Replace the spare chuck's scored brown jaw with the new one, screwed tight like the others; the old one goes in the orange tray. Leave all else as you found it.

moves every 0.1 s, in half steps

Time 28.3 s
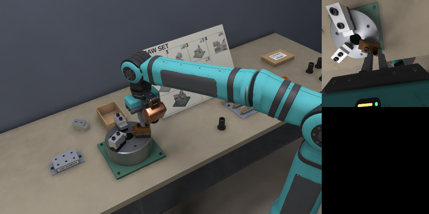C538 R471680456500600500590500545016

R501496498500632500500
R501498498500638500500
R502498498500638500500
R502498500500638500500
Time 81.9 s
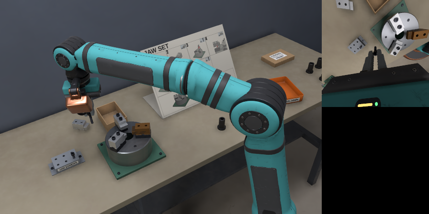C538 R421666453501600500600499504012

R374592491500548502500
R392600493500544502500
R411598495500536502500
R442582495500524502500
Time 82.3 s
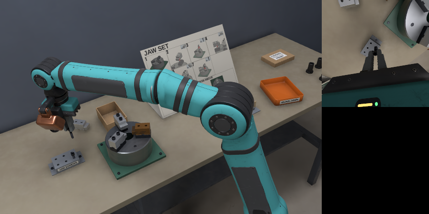C538 R401682452501600500598499478012

R471564496
R491536498
hold
hold
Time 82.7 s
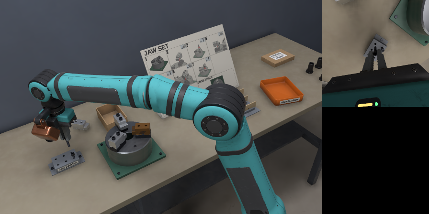C538 R397690452500600500596500473012

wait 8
R504496501
hold
hold
hold
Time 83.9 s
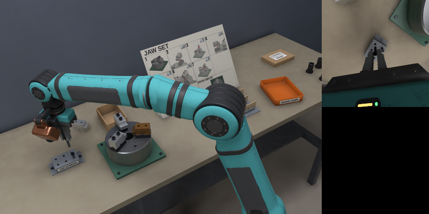C538 R397690452500600500596500473012

hold
R502510499
R502524499
R502536499
R502538499
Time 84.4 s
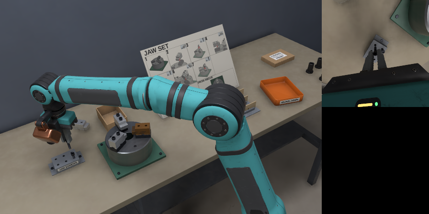C538 R397693452500600500596500473012

R502534499
R502528499
R502516499
hold
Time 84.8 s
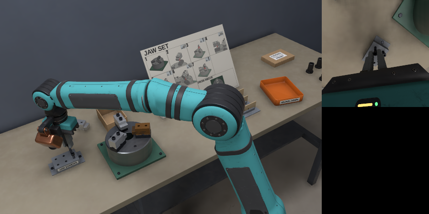C538 R397699452500600500596500473012

hold
hold
R502508501
R502518501
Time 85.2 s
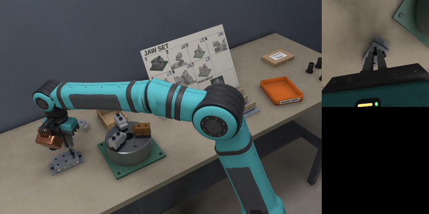C538 R397700452500600500596500473012

R502522501
R502518499
hold
R504504499500500500514
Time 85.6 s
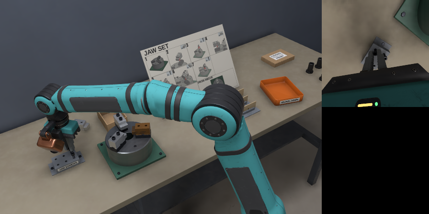C538 R397703452500600500596500473012

R502500499500500500504
hold
hold
hold
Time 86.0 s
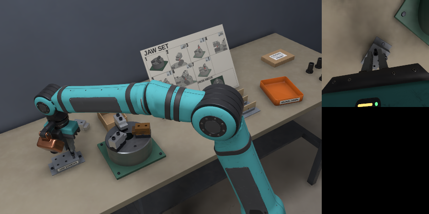C538 R397704452500600500596500473016

R504496501
hold
hold
hold
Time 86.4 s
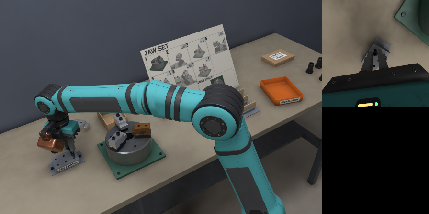C538 R397704452500600500596500473016

R502472499500504500500
R506444500500510500500
R519412501500526500500
R536396502501542502530
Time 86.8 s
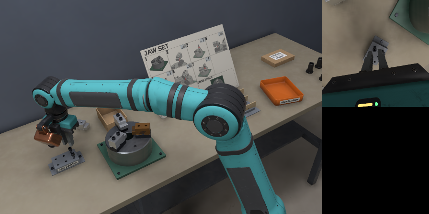C538 R398697452500600500595500468016

R565392503501556502500
R588396504500562500500
R609404506500564500500
R620414508500564500500
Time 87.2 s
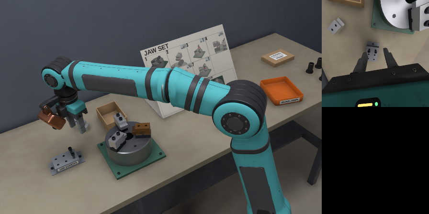C538 R413678453500600500575500434046

R631432508500566500500
R637450507500566500500
R644472508500566500500
R646486507500564500500
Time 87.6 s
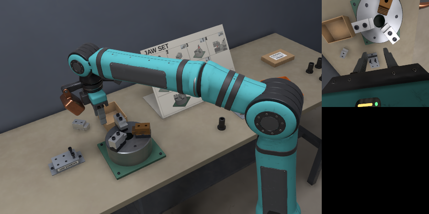C538 R436670454499600500545500411046

R649494509500564500500
R647498509500562500500
R635504508501558498500
R616512507500550498500
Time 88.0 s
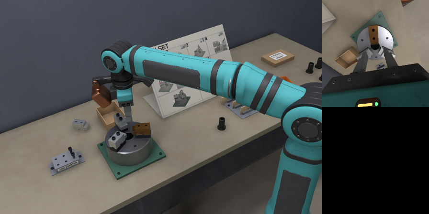C538 R459670456499600500511500401046

R578522503500532498500
R542528501500518498500
R516522500
R504510500500502500500
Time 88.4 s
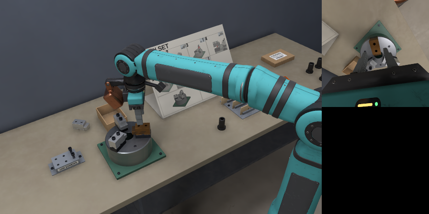C538 R467675456500600500499500400046

hold
hold
R502498498
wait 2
R500500498
hold
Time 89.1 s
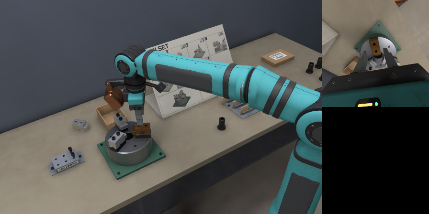C538 R467675456500600500499500400046

hold
R502498498
hold
hold
R502516498
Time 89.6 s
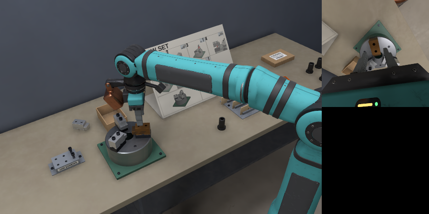C538 R467675456500600500499500400046

R502536500
R504550500
R502552500
R504546498
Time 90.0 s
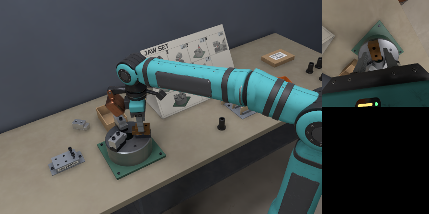C538 R467683456500600500499500400046

R502536498
R502522498
hold
hold
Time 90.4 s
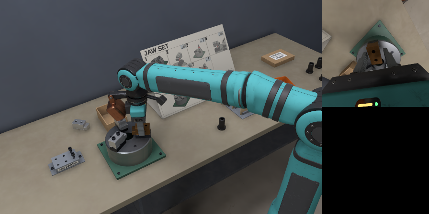C538 R467687456500600500499500400046

hold
R502498500500500500460
R502498500500500500460
R502498500500500500466
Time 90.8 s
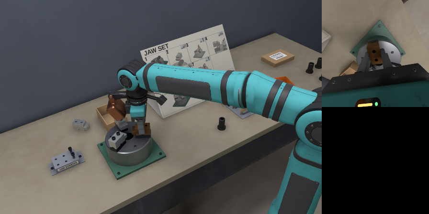C538 R467687456500600500499500400030

R502498498
R502488498
R502470498
R502446498
R502424498
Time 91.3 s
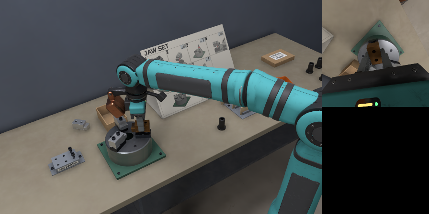C538 R467682456500600500499500400030

R502418500
R502430500
R502452500
hold
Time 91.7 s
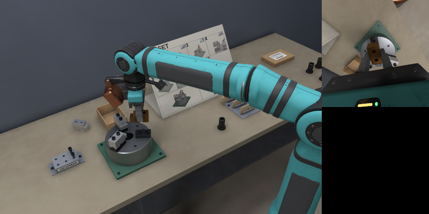C538 R467672456500600500499500400030

hold
hold
hold
R524490512
R550482526
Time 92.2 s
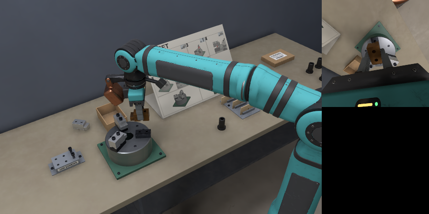C538 R468671457500600500500500400030

R586474544500502500500
R610472558502504500500
R624480567502504500500
R631488570502504500500
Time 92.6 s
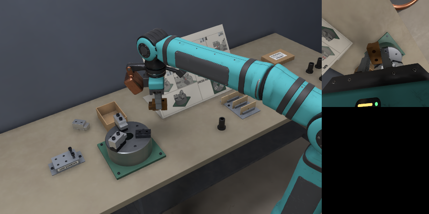C538 R486667467499600500498500400030

R633498571500504498500
R634504571500504498500
R634506570502504498500
R635508569502504498500
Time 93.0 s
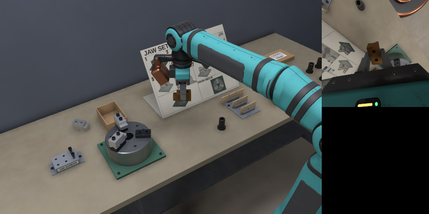C538 R508668479499600499496499400030

R635508571502504498500
R634508572
R634508571502504498500
R634508570502504498500
